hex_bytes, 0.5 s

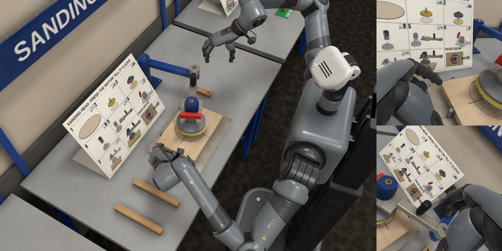R 124 946 1034, -1 100 0, -100 0 9, 73, tips 16 2 123, 28 91 125, 6 91 124, -17 91 121. L -58 1135 723, 45 71 55, 82 -9 -56, 56, tips 17 3 124, 28 -96 125, 6 -43 74, -13 -41 67. Base. Camera 2119, 1 80 60, 100 -1 0

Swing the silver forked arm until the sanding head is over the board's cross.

7FE7E67FC8008008003D080080080080080080080080080080080080080080080080080080069D800800800800800800800800800800800800800800800
